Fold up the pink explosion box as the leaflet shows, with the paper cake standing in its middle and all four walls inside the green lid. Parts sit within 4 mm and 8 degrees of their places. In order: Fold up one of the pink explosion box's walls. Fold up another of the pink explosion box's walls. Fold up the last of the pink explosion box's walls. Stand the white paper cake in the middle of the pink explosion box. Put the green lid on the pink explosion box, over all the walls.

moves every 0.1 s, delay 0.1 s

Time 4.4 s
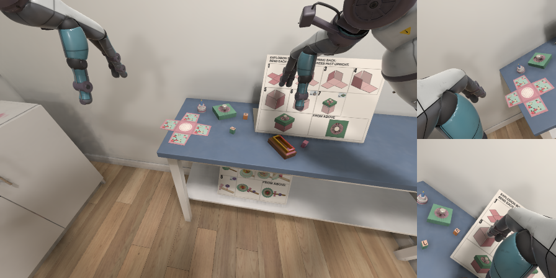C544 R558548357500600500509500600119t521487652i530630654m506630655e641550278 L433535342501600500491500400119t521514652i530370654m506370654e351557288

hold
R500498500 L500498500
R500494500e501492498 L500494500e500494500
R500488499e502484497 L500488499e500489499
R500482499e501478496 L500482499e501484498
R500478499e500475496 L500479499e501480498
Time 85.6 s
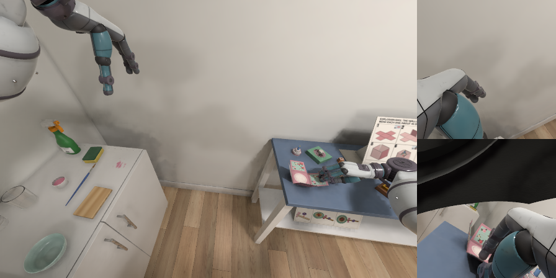C544 R633653348444582513420443518004t522543653i530567655m506567655e639609242 L435539359501600499491499400119t521514652i530370654m506370654e355560298

Rt500508498i500496498m500498499
Rt501517494i499491495m500496497
Rt502523492i499487494m501493496
Rt502520493
R498498500i500486494m501492496
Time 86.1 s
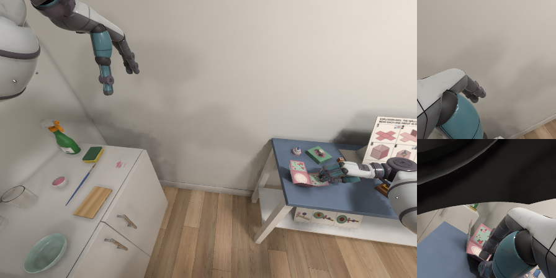C544 R633653348444582513420442518000t522547652i529566654m506567654e639609243 L435539359501600499491499400119t521514652i530370654m506370654e355560298

R494493501
R489489502499500494500m500492496
R484488503496500484500e514488484
R481488504494500476500e519480484
R480490504494500472500
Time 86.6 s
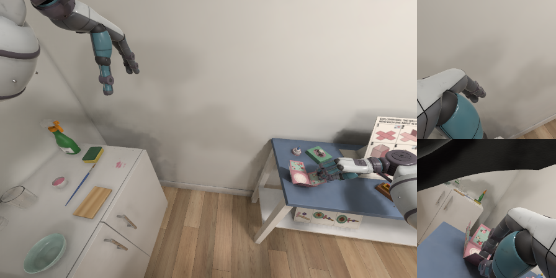C544 R628649348457590510413456520000t522548652i531565654m506566654e641607239 L435539359500600499491499400119t521514652i530370654m506370654e354560298

R479493505494500470500
R479497505493500470500
R479499505494500472500
R480502505495501476500
R480504505496501481500
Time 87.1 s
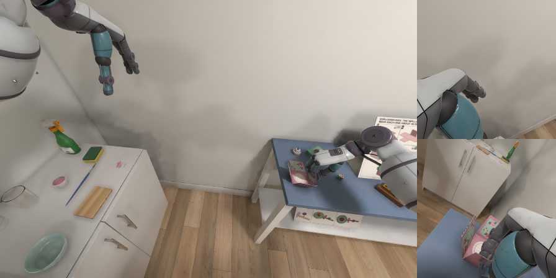C544 R620646350508600498403508522000t522548652i531565653m506566654e648597239 L435539359500600499491499400119t521514652i530370654m506370654e355560299

R482507505496500485500
R484509504497500489500
R487510504498500493500
R490510503499500496500
R493510502
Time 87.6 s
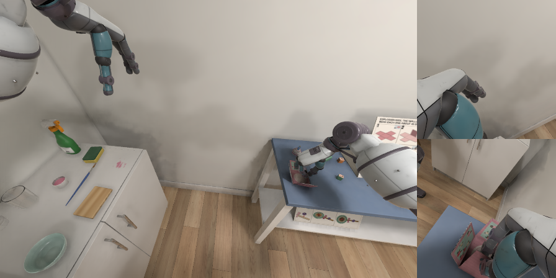C544 R613648352530595493407530522000t522549651i531565653m506566654e646596246 L435539359500600499491499400119t521514652i530370654m506370654e355560299

hold
R501504500500500502500
R506500498501500505500
R511496497501500508500t502515495m501491496
R517494496502499511500
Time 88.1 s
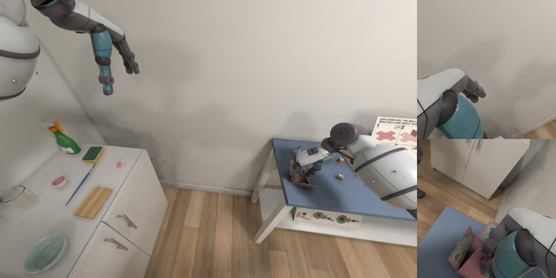C544 R612649352527596494407528522000t522550651i531565654m506566654e646597247 L435539359501600499491499400119t521514652i530370654m506370654e355560298

R519493496503499513500
R520494495503500514500
R519496496503500513500
R513497495502507510500
R504496492501520505500
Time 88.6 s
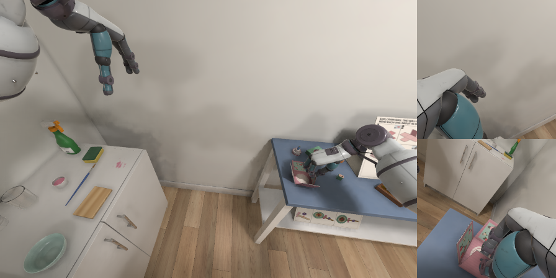C544 R620646350506600499403506523000t522549652i531565654m507565654e648596240 L435539359501600499491500400119t521514652i530370654m506370654e354560298

R496496489500532502500
R491497488501539500500
R489499488501542500500e510492455
R487499490501542501500e494517460
R486500492501543501500e474545467
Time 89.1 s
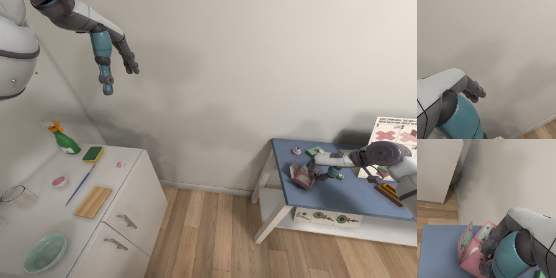C544 R617645345503600496435505576000t522549652i531565654m507565654e654593221 L435539359501600500491500400119t521514652i530370654m506370654e355560299

R486501494501544501500e468550475
R485500496501545500500e468543486
R485499498500543499500
R487499501500539499500
R494498502501529504500
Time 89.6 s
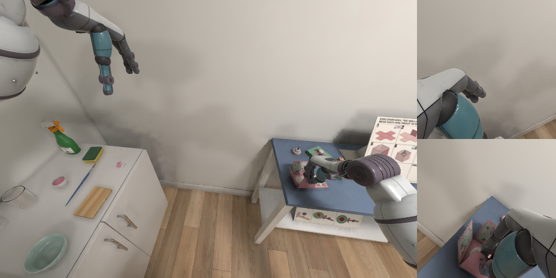C544 R609645343499600496506504600000t522549652i531565654m507565654e640614211 L435539359501600499491500400119t521514652i530370654m506370654e355560299

R506496499503515515500
R519495495506504525500
R527495492508500532500e490507469
R530497491510500536500e484513472
R531500492510501538500e478518480
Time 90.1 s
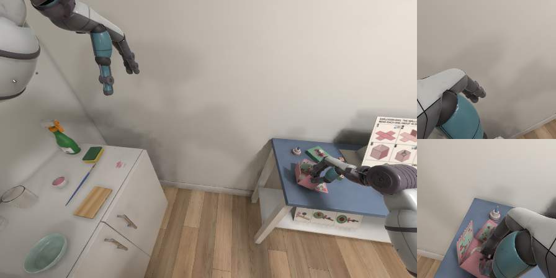C544 R613642342461592506524504597000t522549652i531565654m507565654e631622204 L435539359501600500491500400119t521514652i530370654m506370654e354560299

R530505492510501537500e474522491
R527508493510500535500e472523502
R523511494509500531500t503516494
R518510496507500526500
R511508497505500517500
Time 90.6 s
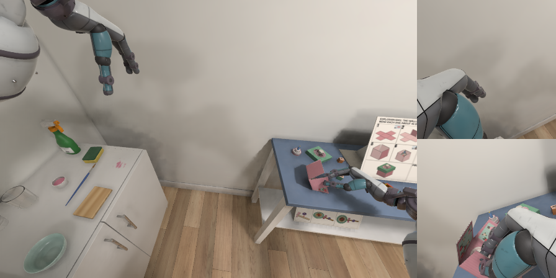C544 R625643339416551519523502597000t522549652i531565654m507565654e619632200 L435539359501600500491500400119t521514652i530370654m506370654e355560298

R502503499502500506500
R494497502497500492500
R483491505493500477500
R475488507491500466500e523482490
R469489507489500461500e525480497
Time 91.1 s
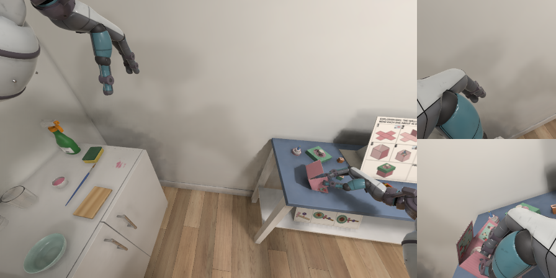C544 R623643339422561517523502597000t522549652i531565654m507565654e619632200 L435539359500600499491499400119t521514652i530370654m506370654e354560298

R467495509489500459500e527478507
R467499510489500458500e527477519
R470504507493501460500e516487520
R475507501502502463500
R479510494512502470500
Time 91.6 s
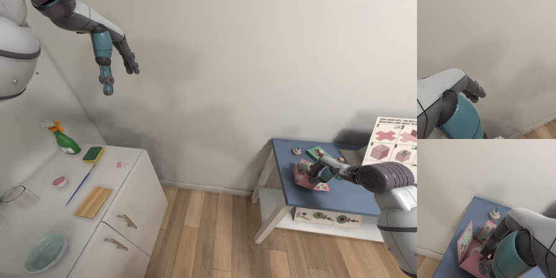C544 R610644342483598504526500597000t522549652i531565654m507565654e631622205 L435539359500600499491499400119t521514652i530370654m506370654e355560298

R486508488521502481500
R493507484525501489500
R499505487517500495500
R501504494507500498500
hold
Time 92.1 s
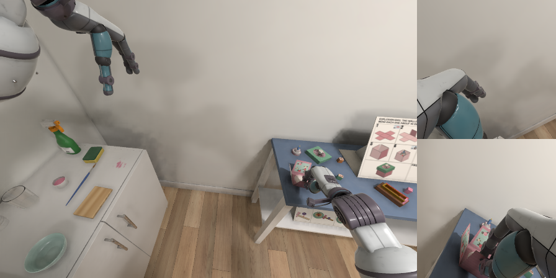C544 R605646339509594534524465590000t522549652i531565654m507565654e619630188 L435539359501600500491500400119t521514652i530370654m506370654e355560299

hold
hold
hold
Rt501508498i499493498m500496498
Rt499500500i500499500m500499500
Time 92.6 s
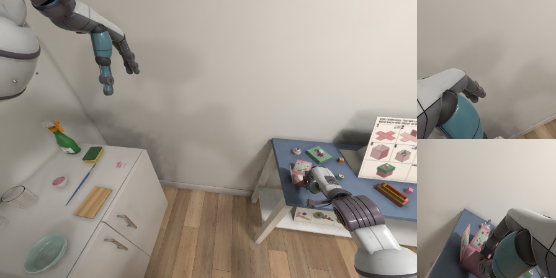C544 R605647339509593535524464590000t522549652i531565654m507565654e618631186 L435539359501600499491499400119t521514652i530370654m506370654e355560299

Rt500499500i500501500m500501500
hold
Rt500500499i500501500m500501500
Rt500499500i500501500m500502500
Rt500495500i500506500m500506500
Rt500488501i500512500m500513500
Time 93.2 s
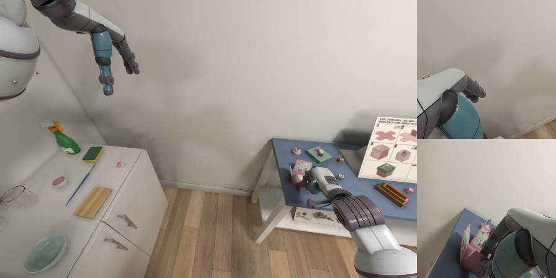C544 R606647339509593534524464590000t522546652i531567654m507567654e618631186 L435539359501600499491499400119t521514652i530370654m506370654e355560298

Rt500487501i499513500m500514500
Rt499491501
Rt499497501m499504501
hold
Rt500501500
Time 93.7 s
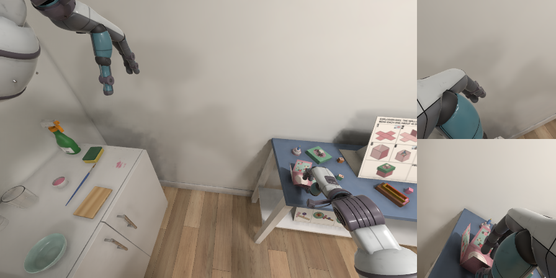C544 R606647339509593534524464590028t521533653i530581654m506582654e618631186 L435539359501600499491499400119t521514652i530370654m506370654e355560298

R500499500i500501501
hold
R500498499
R500495498
R499490497
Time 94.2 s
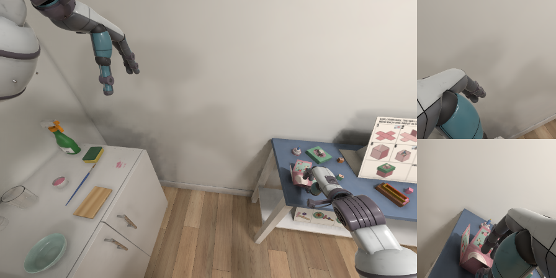C544 R606646338509593534524464590028t521534653i530582655m506582655e618630186 L435539359501600499491499400119t521514652i530370654m506370654e355560298

R498483495
R498475492e511491499
R503475493496493499500e524482503
R513486499489481497500e538471512
R520495504484473496500e545464522
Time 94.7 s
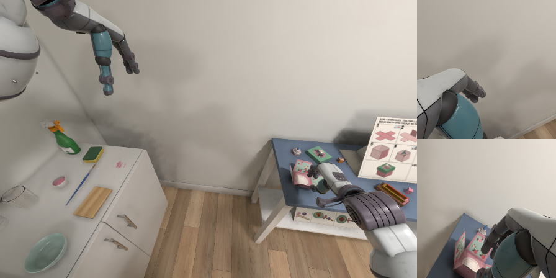C544 R606636336508595532518467593028t521534653i530582655m506582655e623626186 L435539359501600499491500400119t521514652i530370654m506370654e355560299

R522497506483471496500e552451527
R521497506483472496500e556441530
R520497505483472497500e551438533
R519497505483473497500e540445536
R519497505484474497500e528455539
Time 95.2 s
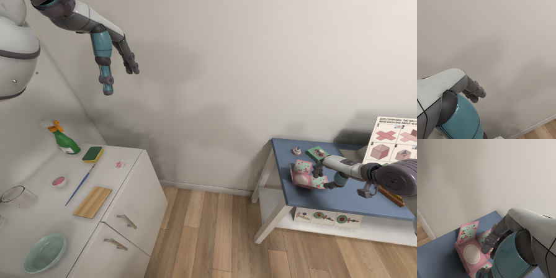C544 R616635336507600505467497594028t521534653i530582655m506582655e648601199 L435539359500600499491499400119t521514652i530370654m506370654e355560298

R520500505486473499500e517471538
R523502506489470502500e507487537
R524505508497469510500e497505527
R523508510508471520500e487524516
R523514510514474528500e478538516
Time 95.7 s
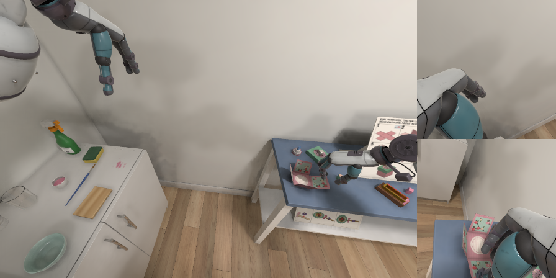C544 R627636339502600494424505565028t521534653i530582655m506582655e656589217 L435539359500600499491500400119t521514652i530370654m506370654e355560298

R523517511516476531500
R522516513516477529500
R518517513515479526500
R514515512512482522500
R507509507507489513500
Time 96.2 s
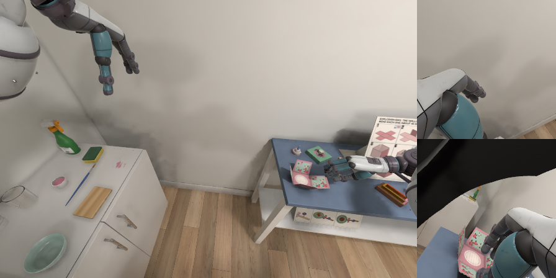C544 R635643345451586512417449524028t521534653i530582655m506582655e643606233 L435539359500600500491500400119t521514652i530370654m506370654e354560298

R502503503
hold
hold
hold
hold
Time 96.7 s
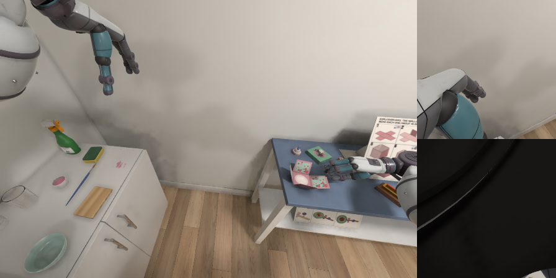C544 R636644347444582512420442517028t521534653i530582655m506582655e640608243 L435539359501600500491500400119t521514652i530370654m506370654e355560299

hold
R500501500
hold
hold
hold
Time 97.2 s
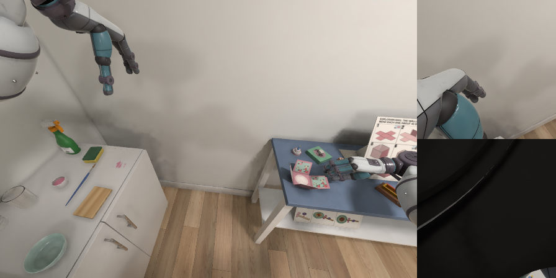C544 R636644347444582512420443517028t521534653i530582655m506582655e639608243 L435539359501600499491499400119t521514652i530370654m506370654e355560298

hold
R499500493500505500500
R499502486500509500500
R499510487500507500500
R499518495501503501500
R499522501
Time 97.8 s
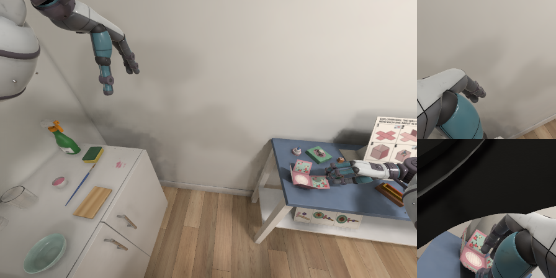C544 R636646343446582516421443523028t521534653i530582655m506582655e640610234 L435539359501600499491500400119t521514652i530370654m506370654e355560299

R498521502
R494512503
R488504503
R490500502
hold
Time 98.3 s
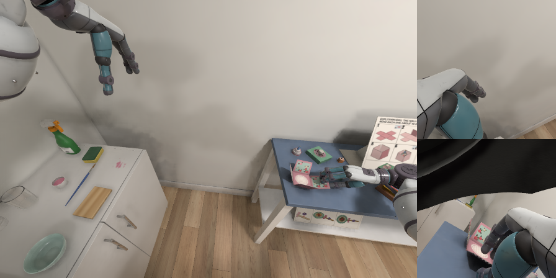C544 R633653344445582517422442524028t521534653i530582655m506582655e637613235 L435539359500600499491499400119t521514652i530370654m506370654e355560298

hold
hold
Rt500503500i500495499m500496499
Rt500504500i500494499m500494499
Rt500504500i500494500m500494500
